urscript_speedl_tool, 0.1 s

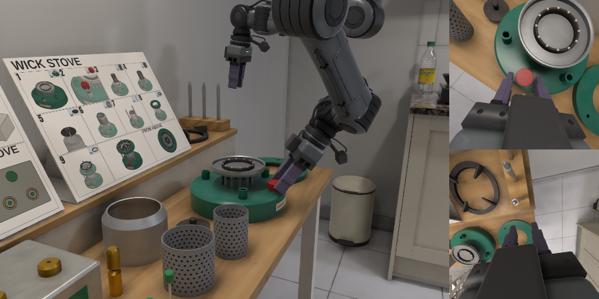R 35 141 1276, -12 99 6, 44 0 90, 32. L 132 330 866, -57 82 1, 1 -1 100, 45. Base. Camera 400, 0 27 96, 100 0 0

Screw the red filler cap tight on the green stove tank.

speedl(in_tool([0.000, 0.000, 0.000, 0.00, 0.00, 0.00]), a=5) # right
rq_move(169) # right
speedl(in_tool([-0.004, 0.010, -0.003, 0.58, -0.02, -0.89]), a=5) # left
rq_move(133) # left
set_base([0.000, 0.000, 0.00])
